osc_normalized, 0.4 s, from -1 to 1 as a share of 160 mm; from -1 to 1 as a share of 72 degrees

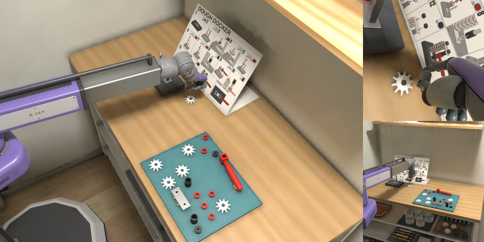R 799 -250 70, -16 -23 -96, 92 31 -23, 0, tips 32 78 94, 29 111 116, 5 28 74, -8 26 70, -18 28 64. Base. Camera 29 -940 1172, 45 44 -78, 70 -71 0

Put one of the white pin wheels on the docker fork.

[0.045, 0.067, 0.029, 0.056, -0.072, -0.188, 1.00, 0.000, 0.000, 0.000, 0.000, 0.000, 0.000, 0.000, 0.000, 0.000, 0.000, 0.000, 0.000, 0.000, 0.000, 0.000, 0.000, 0.000, 0.000]
